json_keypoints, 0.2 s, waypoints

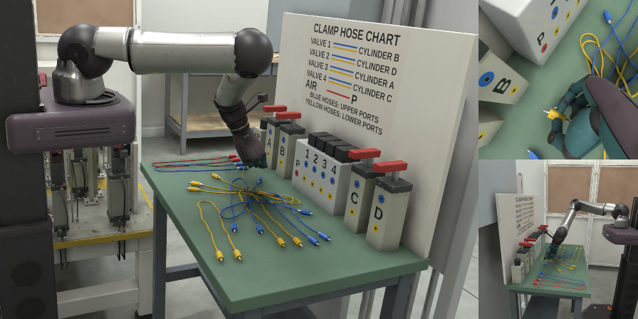R 584 90 918, 43 47 -77, 12 -87 -47, 1, tips 18 35 106, 18 57 108, 7 46 62, -10 44 55, -22 43 50. Base. Camera -162 -1027 1393, 49 81 -33, 86 -50 7
{"arm": {"points": [532.0, 33.5, 1010.2, 582.3, 99.7, 922.9, 584.9, 80.9, 912.9], "thumb": [17.8, 34.8, 106.1], "index": [18.4, 56.8, 108.4], "middle": [6.6, 45.7, 61.6], "ring": [-9.8, 43.6, 55.4], "little": [-22.1, 42.5, 50.1]}, "base": [0.0, 0.0, 0.000]}

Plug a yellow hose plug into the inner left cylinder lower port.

{"arm": {"points": [545.7, 11.6, 991.0, 605.6, 91.6, 923.8, 605.0, 77.6, 909.6], "thumb": [18.9, 47.9, 99.1], "index": [21.4, 42.8, 99.4], "middle": [6.6, 45.9, 61.3], "ring": [-9.9, 43.7, 55.2], "little": [-21.8, 42.6, 49.8]}, "base": [-0.1, 0.2, 0.000]}
